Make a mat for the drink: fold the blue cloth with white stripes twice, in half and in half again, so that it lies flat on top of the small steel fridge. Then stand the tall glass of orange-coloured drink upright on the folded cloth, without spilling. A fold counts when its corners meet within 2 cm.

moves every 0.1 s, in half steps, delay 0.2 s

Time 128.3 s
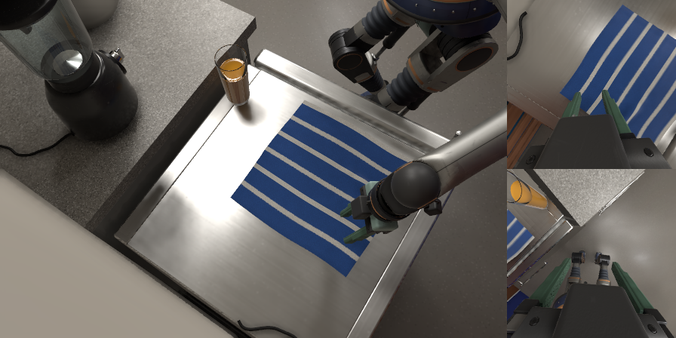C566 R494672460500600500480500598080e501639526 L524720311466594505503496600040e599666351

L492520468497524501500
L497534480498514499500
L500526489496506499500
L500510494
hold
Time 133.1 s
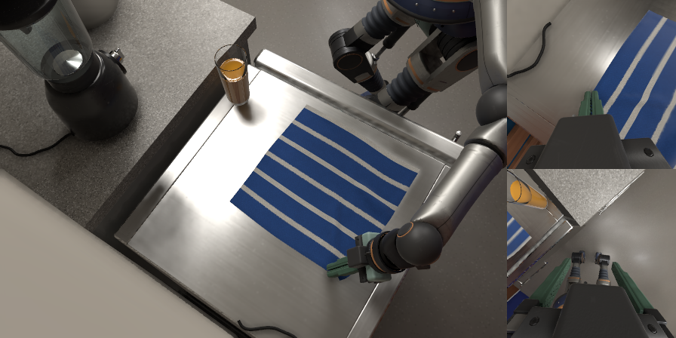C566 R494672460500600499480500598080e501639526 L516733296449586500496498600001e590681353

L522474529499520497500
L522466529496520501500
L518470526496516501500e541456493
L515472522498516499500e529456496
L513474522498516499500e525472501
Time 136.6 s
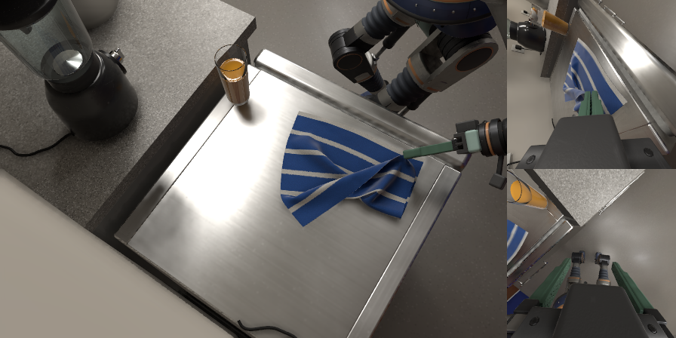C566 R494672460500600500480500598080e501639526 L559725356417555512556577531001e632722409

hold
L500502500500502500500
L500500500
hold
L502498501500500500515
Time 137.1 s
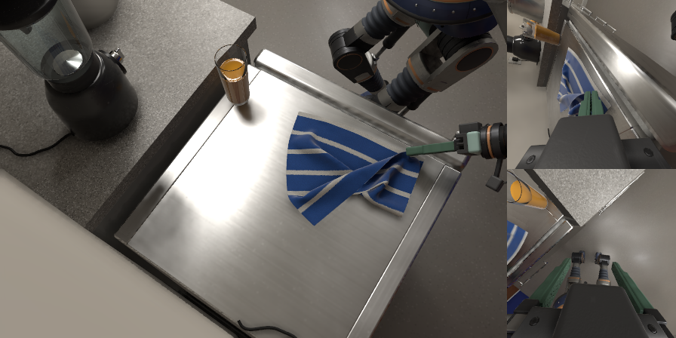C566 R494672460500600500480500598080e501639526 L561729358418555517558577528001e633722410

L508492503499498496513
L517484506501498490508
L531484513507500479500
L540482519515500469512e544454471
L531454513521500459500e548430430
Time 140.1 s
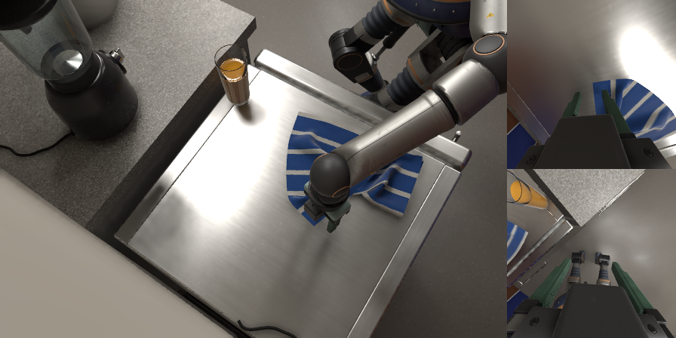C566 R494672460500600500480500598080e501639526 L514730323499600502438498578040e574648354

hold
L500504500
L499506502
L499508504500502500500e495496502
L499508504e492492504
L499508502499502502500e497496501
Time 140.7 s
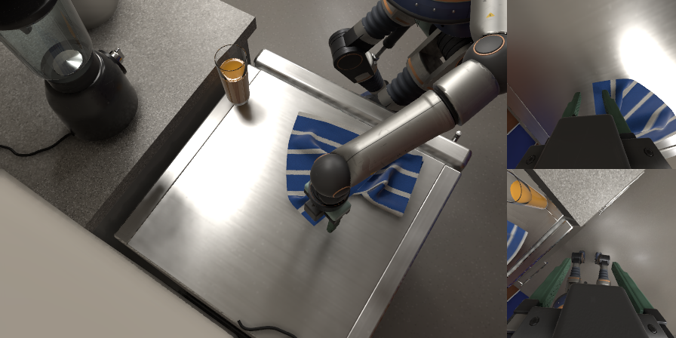C566 R494672460500600500480500598080e501639527 L514731323499600502438498578040e574648354

L499508502
L500510500
L500512500
L498512499
L498510499
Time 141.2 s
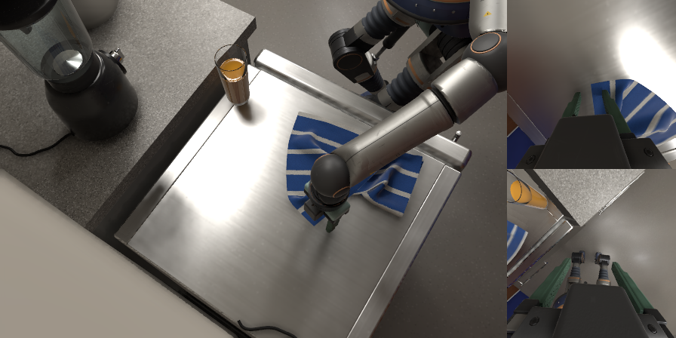C566 R494672460500600500480500598080e501639526 L514733323499600501439498579040e573648355

L500510500
L500500500
hold
hold
hold
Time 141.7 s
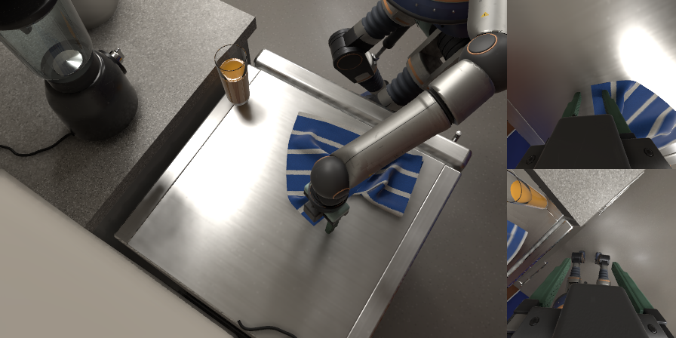C566 R494672460500600500480500598080e501639526 L514734323498600502439498579040e573648355

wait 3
L500504500
L500506500
L500508500
L500510500500500500460
hold
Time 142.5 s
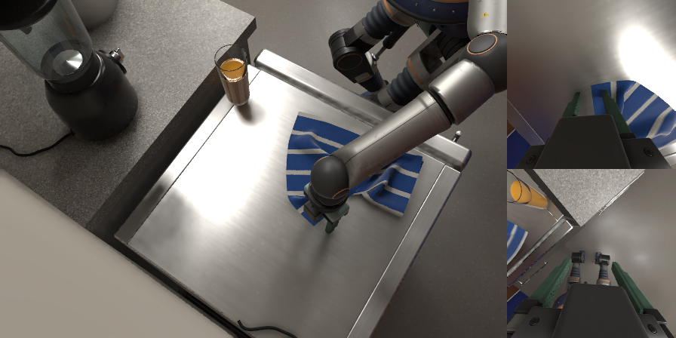C566 R494672460500600500480500598080e501639526 L514735323498600501439498579040e573648355

hold
hold
hold
hold
hold
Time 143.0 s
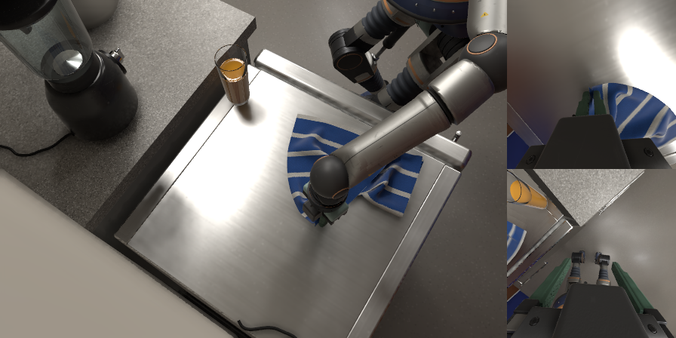C566 R494672460500600499480500598080e501639526 L513734324497600502439497579003e573648355

hold
L505510498
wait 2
L504494512499510496500
L504476531498518495500
L497454545493526495500
L496446552492528493500
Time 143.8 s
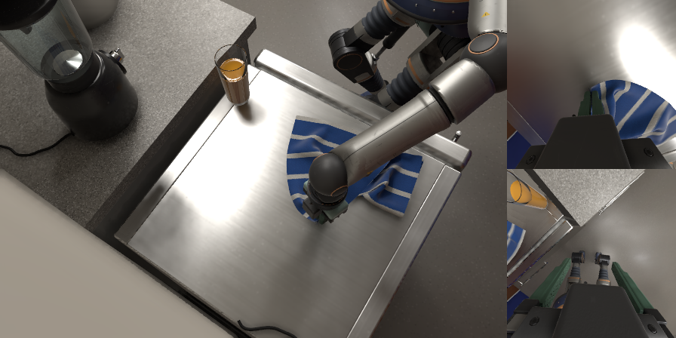C566 R494672460500600500480500598080e501639526 L513732327499600501444499583002e574646355

L496444554488528492500
L496450552486528493500
L497456545481526493500
L498460542477524492500
L497466539477520492500
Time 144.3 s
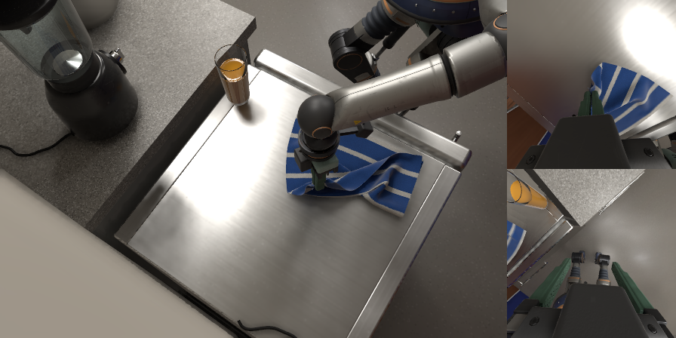C566 R494672460500600500480500598080e501639526 L512718340504599488468513594002e577637356

L495470538477520494500
L497480539477522494500
L497492537476522496500
L497498533478518496500
L497498527484514498500
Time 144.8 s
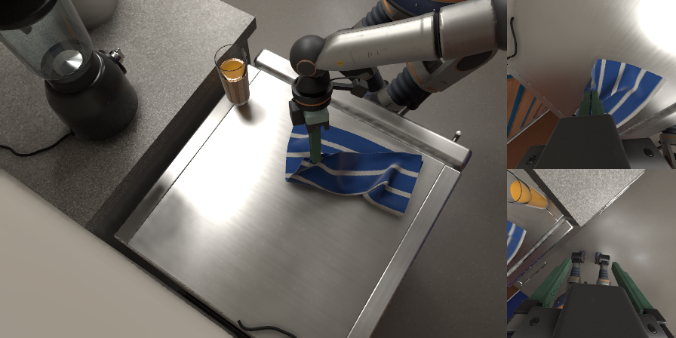C566 R494672460500600500480500598080e501639526 L511712351505594465488535593002e574628361

L498500516492508499500
hold
hold
hold
hold
hold
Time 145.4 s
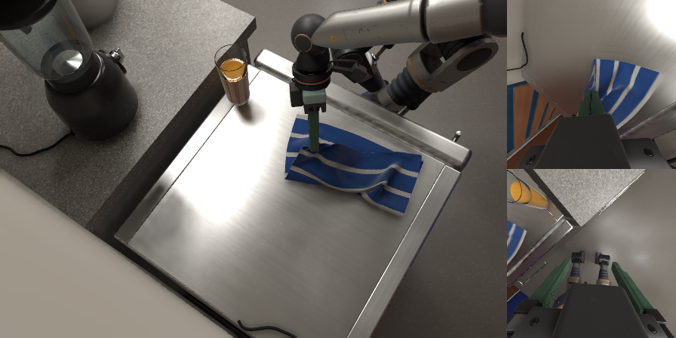C566 R494672460500600500480500598080e501639526 L511712354503591458494542590002e571626364

hold
hold
L500500500498500499500
hold
L495500507496504501500
L491502520489510500500
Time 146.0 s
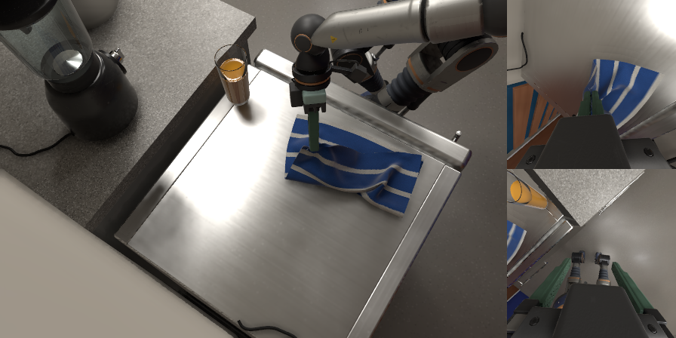C566 R494672460500600500480500598080e501639526 L511712354504590457494543590002e571626364

L486502533483516500500e470490519
L481502542477520500500e460500518
L481510546473522503500e455514512
L486524546473522505500e450518516
L493534542475524504500e450524516
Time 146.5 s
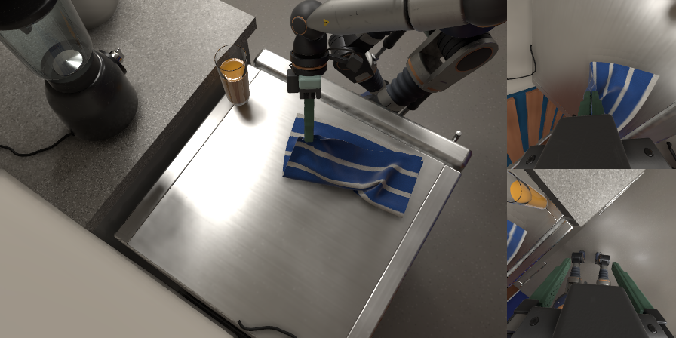C566 R494672460500600500480500598080e501639526 L507713362497583445505555583002e562625368

L497538544475524504500e445530518
L497542544476526506500e443544518
L499546544479526505500e442552520
L502546543485526505500e451550519
L504538537492522504500
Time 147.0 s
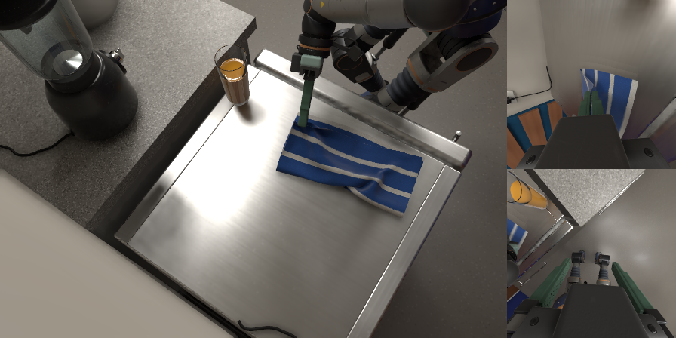C566 R494672460500600500480500598080e501639526 L506723374479568430520573565002e547635373

L503526527498516499500
L502514513501508498500
hold
hold
hold
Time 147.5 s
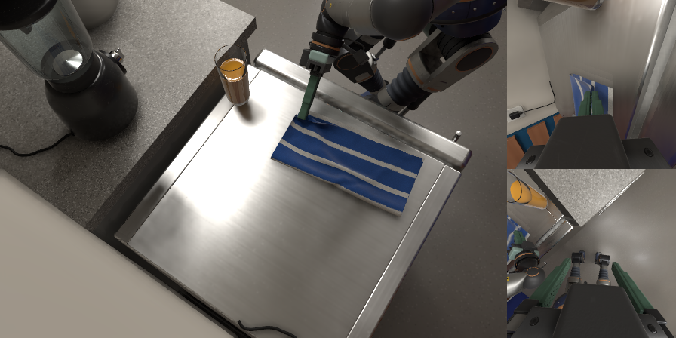C566 R494672460500600500480500598080e501639526 L507730381468564430527577558002e542640375

hold
L501490503503506499500
L502482505505512498500
L504482508508508496500
L503488510508502494500
L501500509510500495500
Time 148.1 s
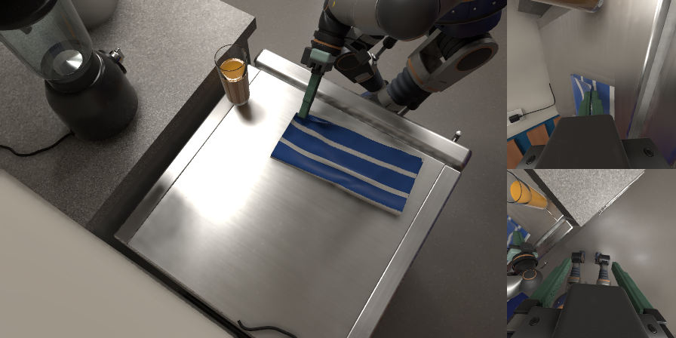C566 R494672460500600500480500598080e501639526 L507728382465567434531575559002e546637373

L502512507511500493500
L502518505510500495500
L501518504510502495500
L501512503
hold
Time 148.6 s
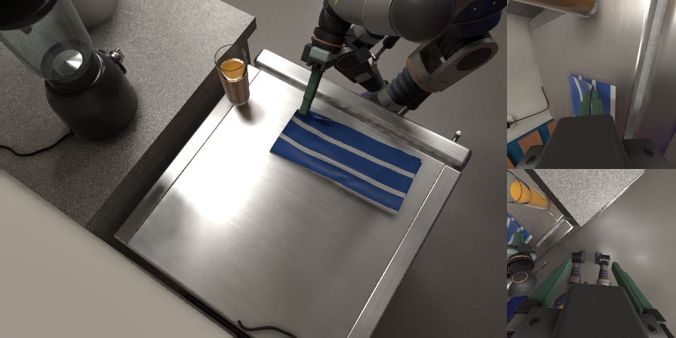C566 R494672460500600500480500598080e501639526 L508729384468574441534567565002e548637370

hold
hold
L506498508506498496514
L510494520512498491515
L516488533521500488500
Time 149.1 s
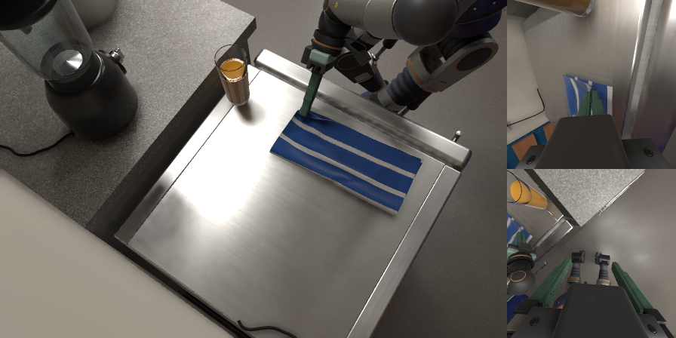C566 R494672460500600500480500598080e501639526 L508730385470577443536564568007e549637370

L521478537531500484514
L517444525539496480500
L509418510542490479505
L498440495536472489500
L492480482522452499500e520512486
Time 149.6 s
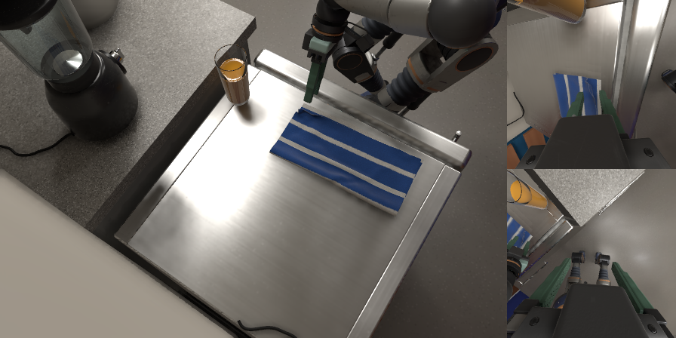C566 R494672460500600500480500598080e501639526 L512718392484593467540536584031e565632363

L488504474515440501500
L487508472514438503504
L487506470511436504500
L487506472511436504500
L486506474511438504500
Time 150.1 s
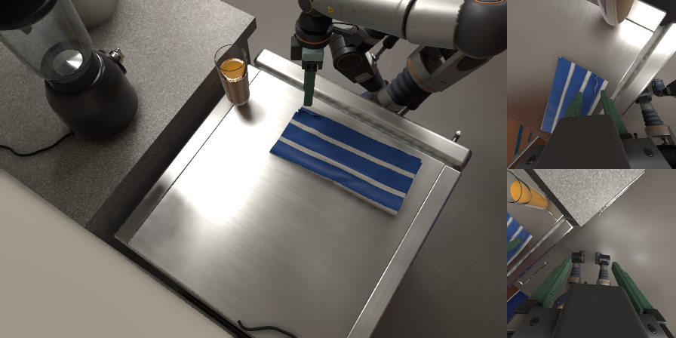C566 R494672460500600500480500598080e501639526 L509717385497598478491521597035e567634361

L486506474513440505500
L486506474513440505500
L485506476511438504504
L485506476511438504500e500516494
L485508476511440504505e503516492
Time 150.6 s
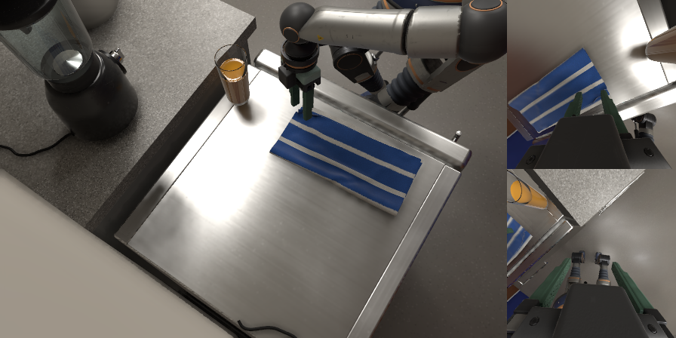C566 R494672460500600500480500598080e501639526 L505718378503599490438510578035e567636360

L487522478511450504500e496508499
L488534485508462503500e492500504
L493546491504478501500e488504504
L499548497e485504505
L500530500
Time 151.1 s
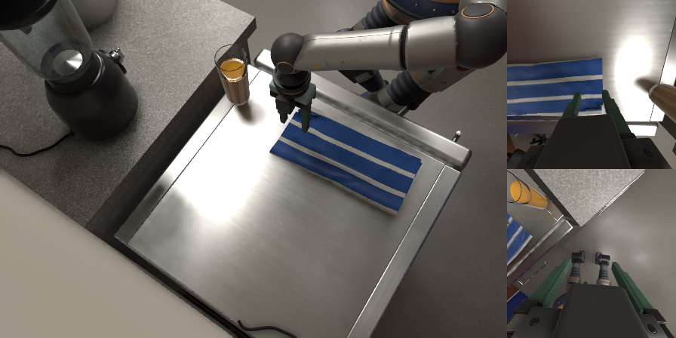C566 R494672460500600500480500598080e501639526 L502726374503600499411503546040e565639360

hold
hold
L500500500
L501502503500502500476
L502504511501508503500
L505508523502512505500
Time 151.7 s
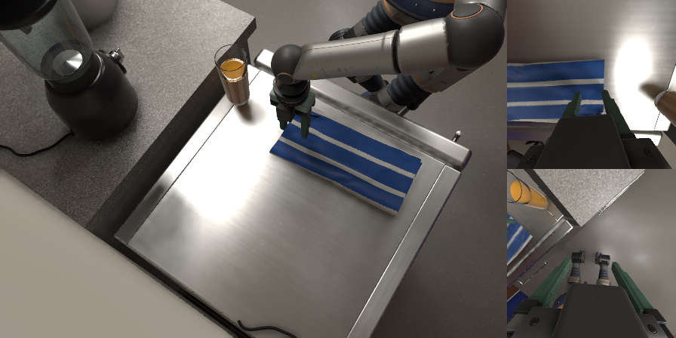C566 R494672460500600500480500598080e501639526 L502729374503600499412503547040e564639360

L507510528501512504500
L511512529501508503500
L511510527
L512508526
L513504522
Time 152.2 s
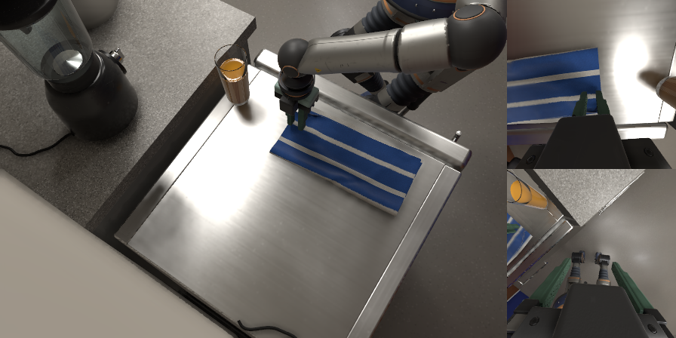C566 R494672460500600500480500598080e501639526 L504732380500600500416500554016e564639360

L510500519
L509500516
L509502516
L510502514
L509502512
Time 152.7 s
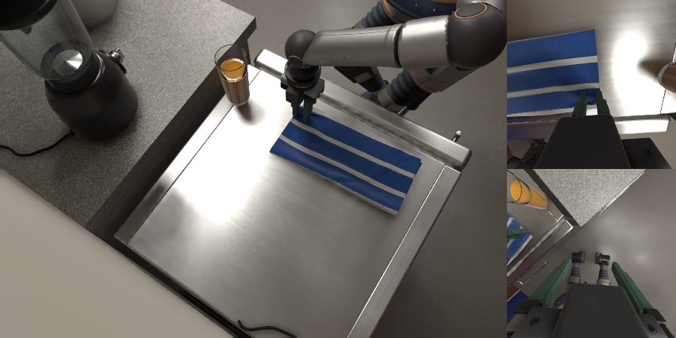C566 R494672460500600500480500598080e501639526 L507733385500600500416500554016e565638360

L506500508
L503500503
hold
hold
L500502500
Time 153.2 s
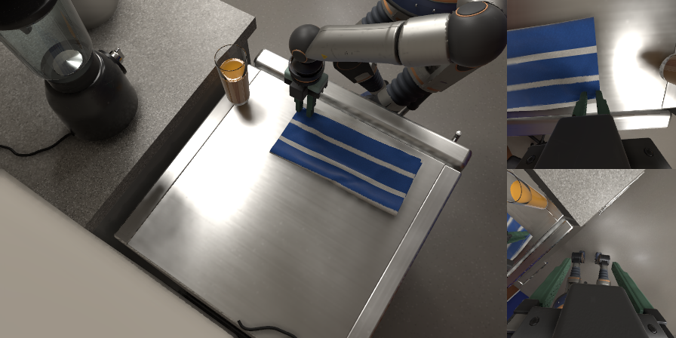C566 R494672460500600500480500598080e501639526 L508733388500600500416500554016e565638360

L500506500
L500510500
L500510500
L500508500
L500500500
hold
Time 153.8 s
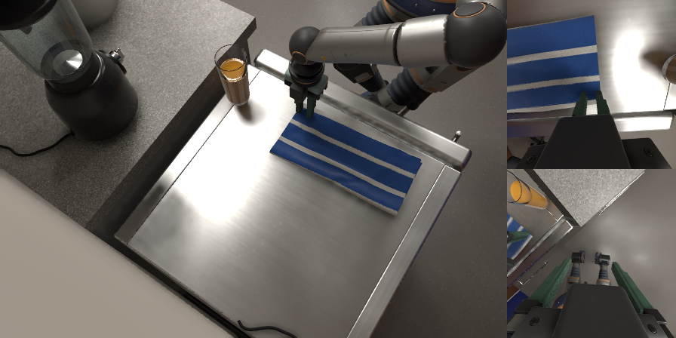C566 R494672460500600500480500598080e501639526 L508734388500600500416500554016e564639360

hold
hold
hold
hold
L500494500
L499484497499500502512
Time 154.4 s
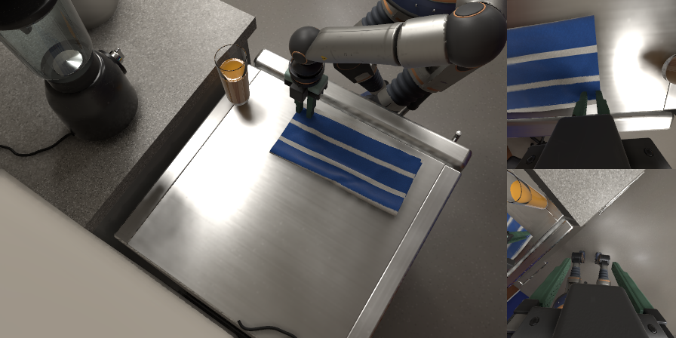C566 R494672460500600500480500598080e501639526 L508734388500600500416500554016e564638360

L494476492
L489474483500500500519
L477482470499500497500
L469492461496500494500
L470500464
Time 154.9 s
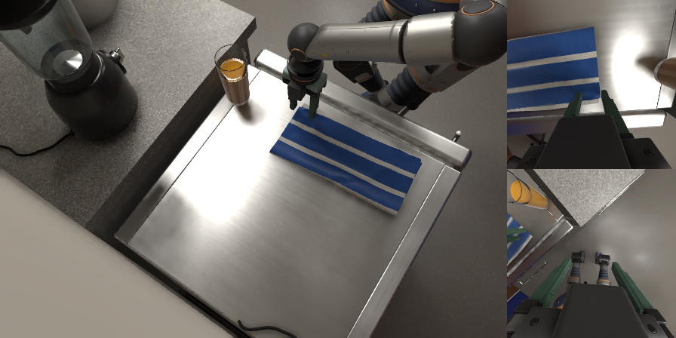C566 R494672460500600500480500598080e501639526 L506729384500600500416500554040e565637360

L478504471
L489504483
hold
hold
hold
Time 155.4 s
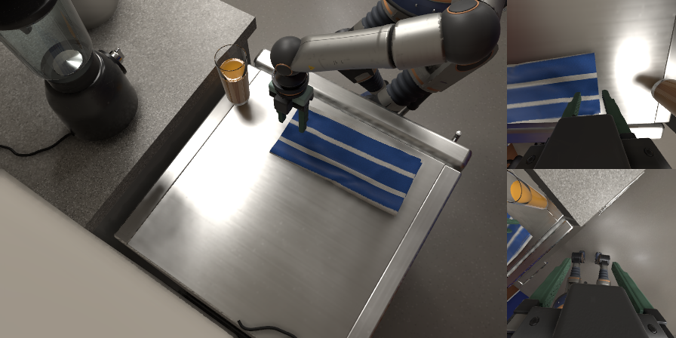C566 R494672460500600500480500598080e501639526 L501729378502600498416502554040e562638362

hold
L499504497
L499506497
L499508496
L499508496501498498500
L499508497
